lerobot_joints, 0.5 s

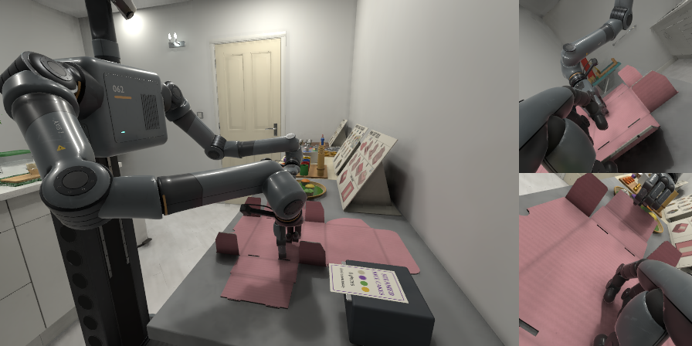R joints 37 31 -42 82 76 -67 -53, 567 -59 2, 0 1 -100, 2 100 1, 23, tips 17 19 108, 26 74 109, 6 44 75, -13 40 66. L joints 20 34 -3 78 99 -92 -83, 529 221 53, 0 -47 -88, 2 88 -47, 23, tips 17 -19 107, 26 -73 109, 6 -44 75, -13 -40 67. Torso joints 738. Base. Camera 637 -622 362, -23 94 -25, 97 23 -2
{"right_j1.pos": 37.4, "right_j2.pos": 30.9, "right_j3.pos": -42.3, "right_j4.pos": 82.4, "right_j5.pos": 76.5, "right_j6.pos": -67.2, "right_j7.pos": -53.5, "right_grip.pos": 24, "right_thumb_x.pos": 17.3, "right_thumb_y.pos": 18.9, "right_thumb_z.pos": 107.7, "right_index_x.pos": 26.4, "right_index_y.pos": 73.8, "right_index_z.pos": 108.9, "right_middle_x.pos": 5.6, "right_middle_y.pos": 43.9, "right_middle_z.pos": 75.1, "right_ring_x.pos": -13.1, "right_ring_y.pos": 40.4, "right_ring_z.pos": 66.4, "left_j1.pos": 20.2, "left_j2.pos": 33.8, "left_j3.pos": -3.1, "left_j4.pos": 78.3, "left_j5.pos": 99.5, "left_j6.pos": -92.4, "left_j7.pos": -82.8, "left_grip.pos": 24, "left_thumb_x.pos": 17.3, "left_thumb_y.pos": -19.0, "left_thumb_z.pos": 107.4, "left_index_x.pos": 26.4, "left_index_y.pos": -73.3, "left_index_z.pos": 108.8, "left_middle_x.pos": 5.6, "left_middle_y.pos": -43.7, "left_middle_z.pos": 74.8, "left_ring_x.pos": -13.1, "left_ring_y.pos": -40.2, "left_ring_z.pos": 67.0, "t1.pos": 738.3, "forward.pos": 0.0, "left.pos": 0.0, "turn_left.pos": 0.0}

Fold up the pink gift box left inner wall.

{"right_j1.pos": 37.4, "right_j2.pos": 30.3, "right_j3.pos": -42.8, "right_j4.pos": 81.0, "right_j5.pos": 76.2, "right_j6.pos": -66.7, "right_j7.pos": -54.3, "right_grip.pos": 32, "right_thumb_x.pos": 16.4, "right_thumb_y.pos": 16.1, "right_thumb_z.pos": 108.9, "right_index_x.pos": 27.4, "right_index_y.pos": 81.4, "right_index_z.pos": 112.7, "right_middle_x.pos": 5.6, "right_middle_y.pos": 43.9, "right_middle_z.pos": 74.8, "right_ring_x.pos": -13.3, "right_ring_y.pos": 40.3, "right_ring_z.pos": 66.5, "left_j1.pos": 20.4, "left_j2.pos": 34.2, "left_j3.pos": -8.8, "left_j4.pos": 95.5, "left_j5.pos": 92.0, "left_j6.pos": -87.5, "left_j7.pos": -65.4, "left_grip.pos": 32, "left_thumb_x.pos": 17.2, "left_thumb_y.pos": -11.3, "left_thumb_z.pos": 111.0, "left_index_x.pos": 26.6, "left_index_y.pos": -79.0, "left_index_z.pos": 111.9, "left_middle_x.pos": 5.6, "left_middle_y.pos": -43.8, "left_middle_z.pos": 74.6, "left_ring_x.pos": -13.2, "left_ring_y.pos": -40.0, "left_ring_z.pos": 66.6, "t1.pos": 737.8, "forward.pos": 0.0, "left.pos": 0.0, "turn_left.pos": 0.0}
